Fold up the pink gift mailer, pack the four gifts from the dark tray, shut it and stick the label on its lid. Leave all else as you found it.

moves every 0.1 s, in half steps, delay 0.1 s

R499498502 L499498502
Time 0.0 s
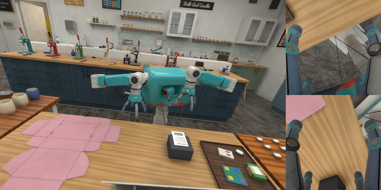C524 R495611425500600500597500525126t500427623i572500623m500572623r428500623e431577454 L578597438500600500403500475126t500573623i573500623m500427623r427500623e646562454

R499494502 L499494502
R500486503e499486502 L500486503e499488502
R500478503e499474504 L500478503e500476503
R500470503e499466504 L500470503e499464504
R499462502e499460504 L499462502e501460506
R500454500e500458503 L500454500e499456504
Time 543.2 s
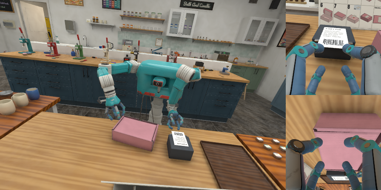C524 R470613409531594484585480549054t500466623i533500623m500533623r467500623e433565487 L564629417497518402432427489048t500530624i531500623m500469623r469500623e572550449

L504504474490508493500e529524476
L502502486494506496500e521518484
hold
hold
hold
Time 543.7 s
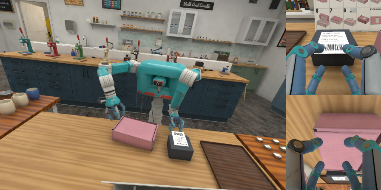C524 R470613409531594484585480549054t500466623i533500623m500533623r467500623e433565487 L564630412493512401429430497048t500530624i531500623m500469623r469500623e576554446

hold
L501498502
L501498497t500499500i499500500m500502500r501500500
L500498489
L499498483t500497499i496500499m500504499r504500499e514502492
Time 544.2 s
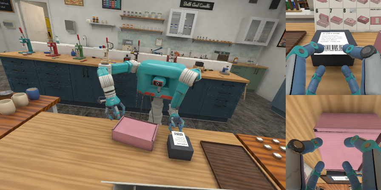C524 R470613409531594484585480549054t500466623i533500623m500533623r467500623e433565487 L564630411493512401429430496046t500530624i530500623m500470623r470500623e576554446

L499498483t500493498i490500497m500509497r510500497e516502491
L499498483t500497499i496500499m500503499r503500499e513502494
Re500500500 L499498483t500492498i490500497m500510497r510500497e511502495
L499496483t500500501i500500501m500500501r500500501e511500495
L501496482t500494499i492500498m500508498r508500498e510500493
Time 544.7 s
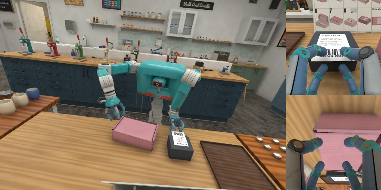C524 R470612409532593484585480549054t500466623i533500623m500533623r467500623e433565487 L564630406493512401429430497030t500522622i521500621m500479621r479500621e580553444

L501500488t500503501i504500502m500496502r496500502e507504497
Lt500503501e504500498
hold
hold
Lt500495500i496500500m500504500r504500500
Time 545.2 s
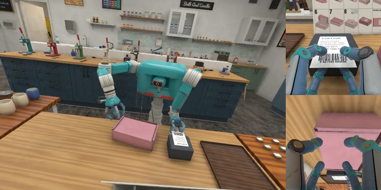C524 R470613409531594484585480549054t500466623i533500623m500533623r467500623e433565487 L564631404493512401429430496036t500525623i524500623m500476623r475500623e581554444

Lt500495500
Lt500495500
Lt500497499i496500499m500504499r504500499
Lt500491496i487500495m500513495r513500495
Lt500497499i497500499m500503499r503500499
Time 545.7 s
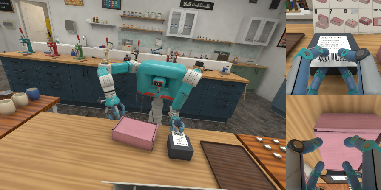C524 R470613409531594484585480549054t500466623i533500623m500533623r467500623e433565487 L564631404493512401429430496021t500517622i517500622m500483622r483500622e581554444

Lt500494497i491500496m500508496r508500496
Lt500500503i501500503m500499503r499500503
Lt500500502
Lt500500502i501500503m500499503r499500503
Lt500496498i494500497m500506497r506500497
Lt500487494i482500490m500518490r518500490
Lt500499500i499500500m500501500r501500500
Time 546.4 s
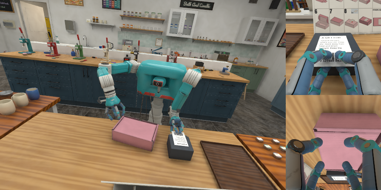C524 R470613409531594484585480549054t500466623i533500623m500533623r467500623e433565487 L564631404493512401429430496005t500510621i508500620m500491620r492500620e581554444

Lt500498499i495500498m500505498r505500498
Lt500491494i484500490m500514491r514500491
Lt500489493i483500489m500517489r516500490
Lt500491495m500515491r514500491
Lt500493496m500514491
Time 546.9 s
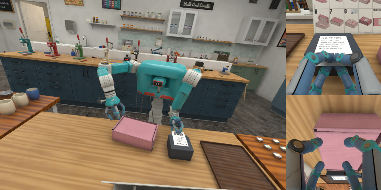C524 R470613409531594484585480549054t500466623i533500623m500533623r467500623e433565487 L564630404493512401429430497000t500507620i507500620m500493620r493500619e581554444

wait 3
Lt500492495i483500488m500515490r515500490
Lt500490493i480500485m500518487r518500487
Lt500488492i478500483m500520485r520500485
Li477500482m500521484r521500484
Lt500488492
Li476500481
L499496503
L499494503503500501500
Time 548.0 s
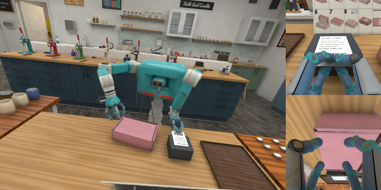C524 R470613409531594484585480549054t500466623i533500623m500533623r467500623e433565487 L564630404493512401429430497000t500506619i507500620m500494619r494500619e581553444

L499492503504500500500
L498490505506500499500
L498488505506500499500
L498486505506500499500
L498486505506500499500
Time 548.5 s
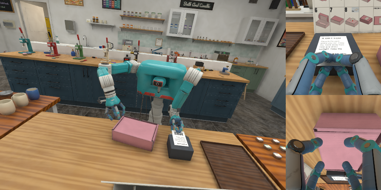C524 R470613409531594484585480549054t500466623i533500623m500533623r467500623e433565487 L564629404493517402428431493000t500506619i507500620m500494619r494500619e582549444

L501484502504500500500t500494496i483499488m501514490r514499490
L501484502505500502500i484499489m501513491r513499491
L500484504506500499500i484499489r513499491
L500484504i484499489r513499491
L502486504504500500500
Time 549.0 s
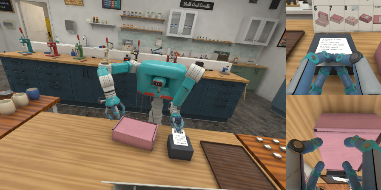C524 R470613409531594484585480549054t500466623i533500623m500533623r467500623e433565487 L563626405493522403428431489000t500507620i507500620m500494620r494500619e584544445

L503486503504500500500
L502486504504500500500
L501486506
L501486508
L502484510497500499500
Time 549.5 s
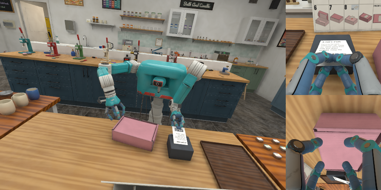C524 R470613409531594484585480549054t500466623i533500623m500533623r467500623e433565487 L564623406493526404428432487000t500507620i507500620m500493620r494500619e586540445

L502484510496500500500
L500484511
L500486511496500502500
L500488509
L501494506
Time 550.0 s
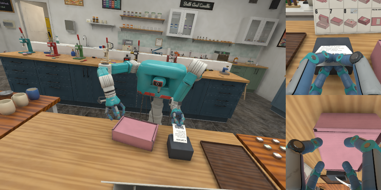C524 R470613409531594484585480549054t500466623i533500623m500533623r467500623e433565487 L564620408493523403429431489000t500507620i507500620m500493620r494500619e585538446

hold
hold
L501496502
hold
hold
L501496502
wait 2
L498488505t500494497i484499488m501514491r514499491e492492506
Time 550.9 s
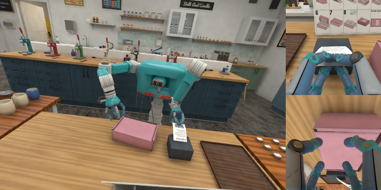C524 R470613409531594484585480549054t500466623i533500623m500533623r467500623e433565487 L564619408493523403429431489000t500507620i507500620m500493620r494500619e585538446

L494478507497500499500
L492474508496500500500i484499489m501514491r513499491
L494478505i484499489m501514491r514499491
L495478504496500502500i484499488m501514491r514499491
L492478506496500500500i484499488m501514491r514499491
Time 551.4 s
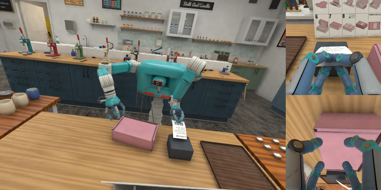C524 R470613409531594484585480549054t500466623i533500623m500533623r467500623e433564487 L563614409493521402429431490000t500507620i507500620m500494620r494500619e584534448

L478482510i484499488m501514491r514499491
L463488510498504501500i484499489m501514491r514499491
L456490509498506501500i484499489m501514491r514499491
L456490509497504499500i484499489m501514491r514499491e474500516
R501496502 L449492509498504501500i484499488m501514491r514499491e471502517
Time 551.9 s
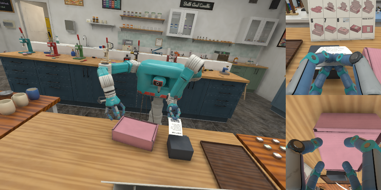C524 R470613409531594484585480549054t500466623i533500623m500533623r467500623e433564487 L554611411491518402428431494000t500507620i507500620m500493620r494500619e580533451

L443494510498506501500i484499488m501514491r514499491
L442496508500506500500i484499489m501514491r514499491
L444498507500506500500i484499489m501514491r514499491
L443496505500506500500i484499489m501514491r514499491e490518498
L441496504500506500500i484499489m501514491r514499491e495520494
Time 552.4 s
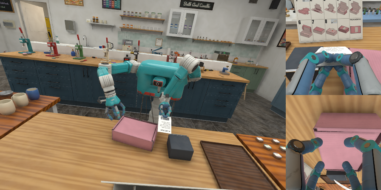C524 R470613409531594484585480549054t500466623i533500623m500533623r467500623e433564487 L539610413486517403428430498000t500507620i507500620m500493620r494500619e574535453

L443496504500506500500i484499489m501514491r514499491e491522495
L443498505500506500500i484499489m501514491r514499491e489524496
L442496508500506500500i484499489m501514491r514499491e490526498
L442496506500506500500i484499489m501514491r514499491e490528498
L442496506500506500500i484499489m501514491r514499491e489530496
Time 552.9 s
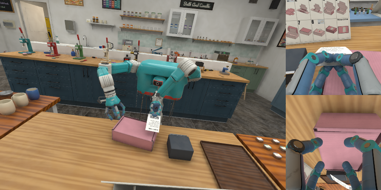C524 R470613409531594484585480549054t500466623i533500623m500533623r467500623e433565487 L523610414481518403428431501000t500507620i507500620m500493620r494500619e572542452

L442496506498506501500i484499489m501514491r514498491e486530498
L442500508500506500500i484499489m501514491r514498491e488538497
L445500509500506500500i484498489m501514491r514498491e490536498
L454502510i484498489m501514491r514498491e491534500
L463500510498504501500i484498489m501514491r514498491e494536496
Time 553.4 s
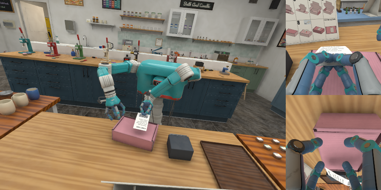C524 R470613409531594484585480549054t500466623i533500623m500533623r467500623e433565487 L507611415477518404428431505000t500507620i507500620m500493620r494500619e568551452

L468502512500504500500i484498489m501514491r514498491e498534495
L470502511501504502500i484498489m501514491r514498491e492526501
L470506511500504500500i484498489m501514491r514498491e492528501
L472502510500504500500i484498489m501514491r514498491e496530500
L485498506i484498489m501514491r514498491e499520498
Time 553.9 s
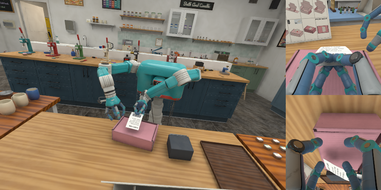C524 R470613409531594484585480549054t500466623i533500623m500533623r467500623e433565487 L498612418474518405428431507000t500507620i507500620m500493620r494500619e567559451

L497498503i484498489m501514491r514498491
L500496500i484498489m501514491r514498491
Li484498489m501514491r514498491
Li484498489m501514491r514498491
Li484498489m501514491r514498491
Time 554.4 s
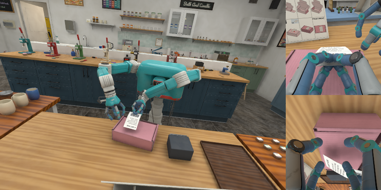C524 R470613409531594484585480549054t500466623i533500623m500533623r467500623e433565487 L497613418473518405429430507000t500507620i507500620m500493620r494500619e567560451

Li484498489m501514491r514498491
Li484498489m501514491r514498491
Li484498489m501514491r514498491
L502502504i484498489m501514491r514498491
L502508504i484498489m501514491r514498491
L500512504i484498489m501514491r514498491
L500512504502500499500i484498489m501514491r514498491
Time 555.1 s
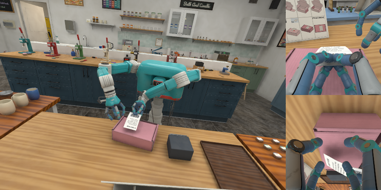C524 R470613409531594484585480549054t500466623i533500623m500533623r467500623e433565487 L497614418473518405429430507000t500507620i507500620m500493620r494500619e567561451

L501512506i484498489m501514491r514498491
L502510505i484498489m501514491r514498491
L502508504502500499500i484498489m501514491r514498491
R502498499 L501506502i484498489m501514491r514498491
R510498489499500507500 L501504502502500499500i484498489m501514491r514498491
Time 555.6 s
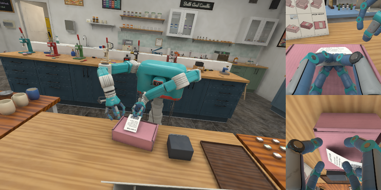C524 R470613409531594484585480549054t500466623i533500623m500533623r467500623e434565487 L497618419473520406428431506000t500507620i507500620m500493620r494500619e566563452

R521498478498500514500 L501504502502500499500i484498489m501514491r514498491
R525498472497502517500 L503504501504500500500i484498489m501514491r514498491
R524500470497502517500 L502502504506500499500i484498489m501514491r514498491
R525500472497502517500 L500500504507500497500i484498489m501514491r514498491e500492500
R527500473497502517500 L502500504507500497500i484498489m501514491r514498491e497484503
